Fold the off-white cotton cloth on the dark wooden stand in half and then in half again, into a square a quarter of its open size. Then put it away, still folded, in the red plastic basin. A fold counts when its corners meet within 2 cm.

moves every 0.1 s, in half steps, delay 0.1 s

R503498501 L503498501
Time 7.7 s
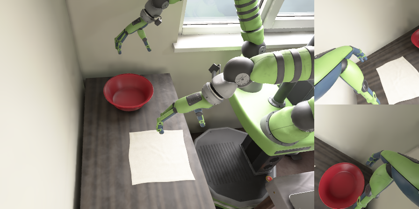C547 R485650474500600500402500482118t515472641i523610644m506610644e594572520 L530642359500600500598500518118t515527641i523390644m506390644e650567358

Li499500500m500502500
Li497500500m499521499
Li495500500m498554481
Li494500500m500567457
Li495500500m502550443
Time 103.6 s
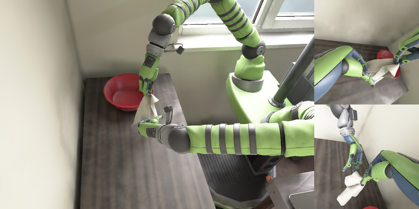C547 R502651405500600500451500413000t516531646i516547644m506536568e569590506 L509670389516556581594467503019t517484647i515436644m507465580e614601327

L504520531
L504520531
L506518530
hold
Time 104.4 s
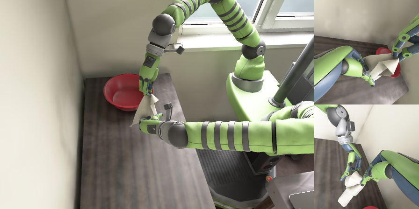C547 R502651405500600500451500413000t516531646i516547644m506536568e569590506 L510675395516556581594467503019t517484647i515436644m507465580e612602328

Li500503500
Lt498496500i500506500
hold
Li500506500
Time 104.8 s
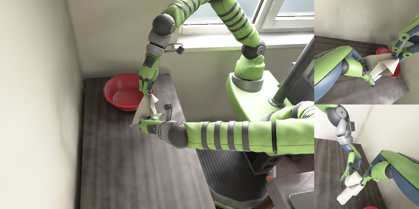C547 R502651405500600500451500413000t516531646i516547644m506536568e569590506 L510675395516556581594467503016t517483647i515440644m507465580e612602328

Lt498497500i500506500
Lt498497500i500506500
Li500506500
Lt498497499i500506499
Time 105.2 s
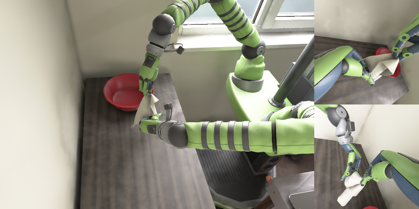C547 R502651405500600500451500413000t516531646i516547644m506536568e569590506 L510675395516556581594467503011t517482647i515446644m507465580e612602328

Li500506499
Lt498496500i500506500
Lt498495500
Lt498495500
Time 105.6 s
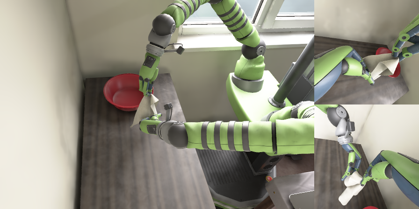C547 R502651405500600500451500413000t516531646i516547644m506536568e569590506 L510675395516556581594467503006t517480647i515454644m507465580e612602328

hold
Lt498496500
Lt499496499m500501501
Lt499496499
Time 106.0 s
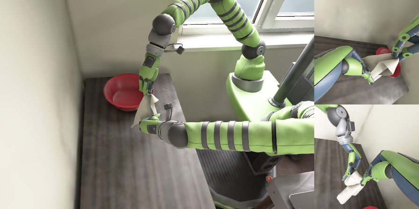C547 R502651405500600500451500413000t516531646i516547644m506536568e569590506 L510675395516556581594467503002t517477647i515455644m507465580e612602328

Lt499496499
Lt499495499i500503500
Lt498495499i500504500
Lt498495499m500502500
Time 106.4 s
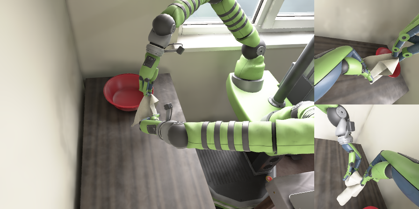C547 R502651405500600500451500413000t516531646i516547644m506536568e569590506 L510675395516556581594467503000t517472646i515455644m507465581e612602328

Lt498495500i500504499
Li501508497
Lt499489500i502513494m500501496
Lt500483499i504518491
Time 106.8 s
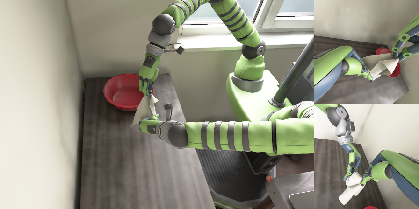C547 R502651405500600500451500413000t516531646i516547644m506536568e569590506 L510675395516556581594467503000t516471646i515456645m506466581e612602328

Lt500481498i504519490m500500496
Lm500500496
Lm500500496
Lm500500496
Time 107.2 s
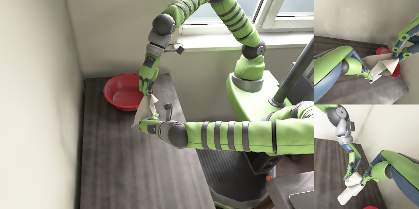C547 R502651405500600500451500413000t516531646i516547644m506536568e569590506 L510675395516556581594467503000t516471646i515457645m506465578e612602328

Lm500500496
hold
Lm500500496
hold
Lm501500496
